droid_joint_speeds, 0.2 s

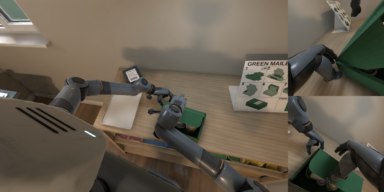R joints 25 30 -64 119 -9 -87 75, 479 -2 963, 16 0 -99, 99 1 16, 82, tips 17 -2 124, 28 96 125, 6 97 124, -13 40 66. L joints 52 49 -92 69 -29 20 123, 566 87 830, -20 -32 -93, -79 62 -5, 36, tips 16 -20 123, 26 -73 125, 6 -73 124, -13 -40 67. Torso joints 753. Base. Camera 112 -113 1649, 45 36 -82, 44 -89 -15

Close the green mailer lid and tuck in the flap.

[-0.07, 0.04, -0.11, -0.06, -0.02, 0.10, 0.11, 0.14, 0.000, 0.000, 0.000, 0.000, 0.000, 0.000, 0.000, 0.000, 0.000, 0.000, 0.000, 0.000, -0.01, -0.01, 0.00, -0.02, 0.00, 0.00, -0.01, 0.63, 0.000, 0.000, 0.000, 0.000, 0.000, 0.000, 0.000, 0.000, 0.000, 0.000, 0.000, 0.000, 0.004, 0.000, 0.000, 0.00]
